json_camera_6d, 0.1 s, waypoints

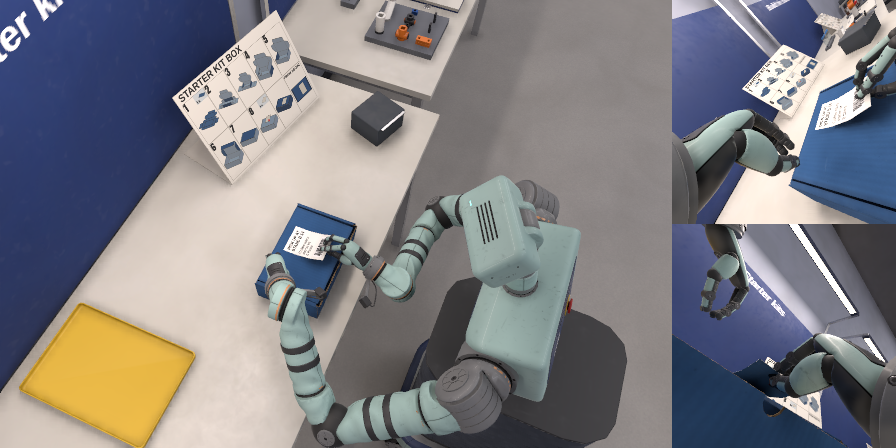R -26 57 1404, -83 -17 52, -25 -73 -64, 0, tips 14 33 104, 22 39 104, 3 42 105. L -137 111 1328, -9 23 97, 36 92 -19, 8, tips 12 -29 105, 17 -50 105, 4 -50 105. Base. Camera 2137, 0 -51 -86
{"right": {"position": [-0.026, 0.057, 1.404], "rotation": [-0.490, 0.665, -0.564, -0.253, -0.727, -0.638], "gripper": 0.000, "thumb": [0.014, 0.033, 0.104], "index": [0.022, 0.039, 0.104], "middle": [0.003, 0.042, 0.105]}, "left": {"position": [-0.137, 0.111, 1.328], "rotation": [0.929, -0.329, 0.169, 0.357, 0.915, -0.186], "gripper": 0.008, "thumb": [0.012, -0.029, 0.105], "index": [0.017, -0.050, 0.105], "middle": [0.004, -0.050, 0.105]}, "base": [0.000, 0.000, 0.000]}

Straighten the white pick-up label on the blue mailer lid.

{"right": {"position": [-0.026, 0.057, 1.404], "rotation": [-0.492, 0.663, -0.564, -0.252, -0.728, -0.637], "gripper": 0.000, "thumb": [0.019, 0.051, 0.096], "index": [0.016, 0.029, 0.100], "middle": [0.004, 0.037, 0.101]}, "left": {"position": [-0.136, 0.106, 1.332], "rotation": [0.942, -0.298, 0.157, 0.327, 0.922, -0.209], "gripper": 0.009, "thumb": [0.012, -0.029, 0.105], "index": [0.017, -0.050, 0.106], "middle": [0.004, -0.050, 0.105]}, "base": [0.000, 0.001, -0.001]}
